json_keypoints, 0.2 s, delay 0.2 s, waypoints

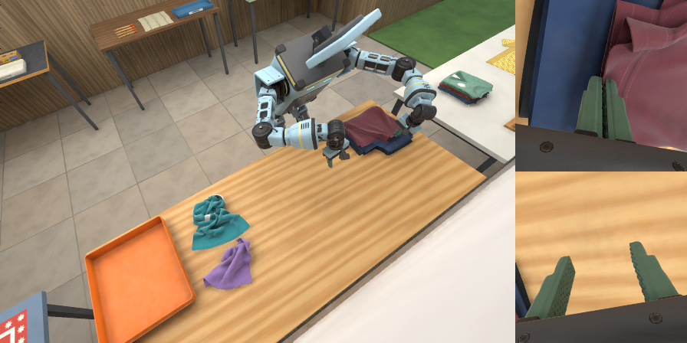R 570 -212 952, 10 15 -98, 0 -99 -15, 55. L 575 241 862, -30 0 -95, -95 -10 30, 2. Base. Camera 985 -817 1874, -52 24 -82, 52 85 -8
{"right": {"points": [557.0, -230.1, 1070.3, 569.4, -174.5, 958.1, 569.7, -249.1, 946.6]}, "left": {"points": [610.1, 241.5, 976.8, 564.1, 240.3, 865.5, 584.9, 242.4, 859.0]}, "base": [0.0, 0.0, 0.000]}

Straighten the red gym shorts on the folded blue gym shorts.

{"right": {"points": [542.7, -162.3, 1064.9, 553.3, -110.8, 952.9, 569.0, -168.5, 944.2]}, "left": {"points": [610.6, 242.7, 976.6, 564.6, 241.4, 865.3, 583.6, 243.3, 859.2]}, "base": [-0.5, 0.1, 0.000]}
